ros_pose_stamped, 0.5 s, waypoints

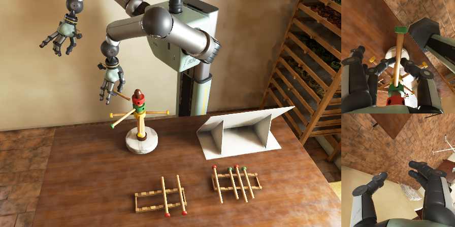R 537 -295 403, 50 0 -87, 82 31 47, 48, tips 0 -34 145, 23 32 146, 0 31 147, -23 102 129. L 417 4 275, 0 1 -100, -97 -24 0, 6, tips 0 13 145, 23 -79 145, 0 -11 146, -23 -81 144. Base. Camera 832 913 1036, -47 -56 -68, -78 63 2
right_pose: {position: {x: 0.5370, y: -0.2951, z: 0.4029}, orientation: {x: 0.565, y: 0.784, z: 0.151, w: 0.207}}
right_gripper: {position: 0.0476}
right_thumb: {thumb_x: 0.0000, thumb_y: -0.0338, thumb_z: 0.1445}
right_index: {index_x: 0.0230, index_y: 0.0319, index_z: 0.1464}
right_middle: {middle_x: 0.0000, middle_y: 0.0314, middle_z: 0.1469}
right_ring: {ring_x: -0.0230, ring_y: 0.1022, ring_z: 0.1291}
left_pose: {position: {x: 0.4170, y: 0.0036, z: 0.2751}, orientation: {x: -0.787, y: 0.618, z: 0.002, w: 0.002}}
left_gripper: {position: 0.0065}
left_thumb: {thumb_x: 0.0000, thumb_y: 0.0129, thumb_z: 0.1446}
left_index: {index_x: 0.0230, index_y: -0.0786, index_z: 0.1449}
left_middle: {middle_x: 0.0000, middle_y: -0.0113, middle_z: 0.1460}
left_ring: {ring_x: -0.0230, ring_y: -0.0811, ring_z: 0.1443}
base: {forward: 0.0000, left: 0.0000, turn_left: 0.000}

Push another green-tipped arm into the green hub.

right_pose: {position: {x: 0.5372, y: -0.2954, z: 0.4028}, orientation: {x: 0.565, y: 0.784, z: 0.151, w: 0.207}}
right_gripper: {position: 0.0477}
right_thumb: {thumb_x: 0.0000, thumb_y: -0.0336, thumb_z: 0.1445}
right_index: {index_x: 0.0230, index_y: 0.0317, index_z: 0.1471}
right_middle: {middle_x: 0.0000, middle_y: 0.0318, middle_z: 0.1470}
right_ring: {ring_x: -0.0230, ring_y: 0.1023, ring_z: 0.1290}
left_pose: {position: {x: 0.4077, y: 0.0057, z: 0.2637}, orientation: {x: -0.777, y: 0.629, z: 0.002, w: 0.002}}
left_gripper: {position: 0.0000}
left_thumb: {thumb_x: 0.0000, thumb_y: 0.0030, thumb_z: 0.1404}
left_index: {index_x: 0.0230, index_y: -0.0783, index_z: 0.1451}
left_middle: {middle_x: 0.0000, middle_y: 0.0045, middle_z: 0.1391}
base: {forward: 0.0001, left: 0.0000, turn_left: 0.000}
